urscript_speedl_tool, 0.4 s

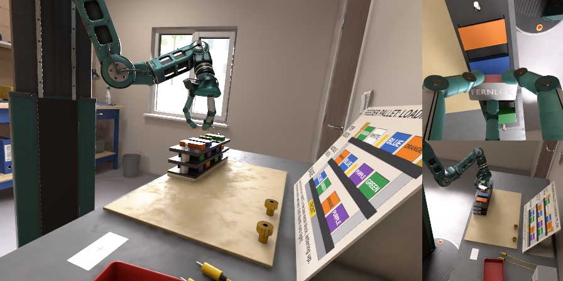R -23 78 700, 0 100 -1, -47 0 88, 36, tips 0 -22 151, 20 12 150, -29 17 152. Base. Camera 235, 2 17 98, 99 -10 0

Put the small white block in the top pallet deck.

speedl(in_tool([-0.118, 0.087, 0.059, 0.01, -0.01, -0.40]), a=5)
rq_move(218)
set_thumb([0.000, 0.000, 0.000])
set_index([0.000, 0.000, 0.000])
set_middle([0.000, -0.003, 0.000])
set_base([0.000, 0.000, 0.000])
